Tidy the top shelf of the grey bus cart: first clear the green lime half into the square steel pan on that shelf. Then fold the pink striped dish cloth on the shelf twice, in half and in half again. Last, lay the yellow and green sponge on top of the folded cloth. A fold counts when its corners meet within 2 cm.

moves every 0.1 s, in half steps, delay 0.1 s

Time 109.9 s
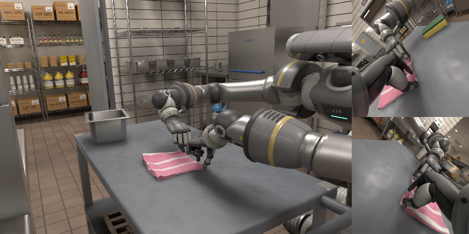C514 R505581460509598482547480414011t513523605i513557605m506536562r492534555l482533550e540548543 L516581436488597523546526415012t513477604i513443605m505463562r492466555l482468550e585550351

Rt500497500
hold
R499502498t500497501 L499500498t500505501
R498484501 L499486496
R499466502502500499500 L497470495495500497500
R500452506507500504500 L491458488488500493500t499500500
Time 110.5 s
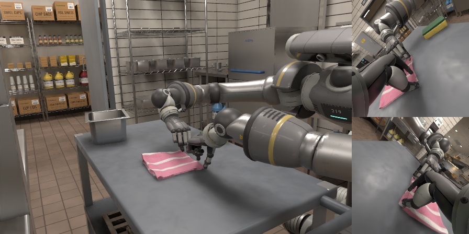C514 R504579460510598482547480414013t512521605i513557605m505536562r492534555l482533550e540548542 L515579436488597522546525415015t513481605i513443605m505463562r492466555l482468550e585550351

R501448510512500507500t500501499 L485458481480500489500t500497499
R499458511512500507500t500502499 L484468479478500489500
R498472509512500505500 L487478483483500490500
R499484504 L494488491490500494500t500499500
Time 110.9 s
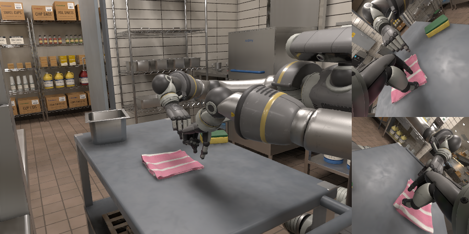C514 R504569463505599490547489413012t513521604i513557605m506536562r492534555l482533550e539545542 L513571431495599509547510412013t513479604i513443605m505463562r492466555l483468550e582541354

R500494500502500501500
hold
hold
R500500494500508500500t500496500i500504500 L509494489500498500500
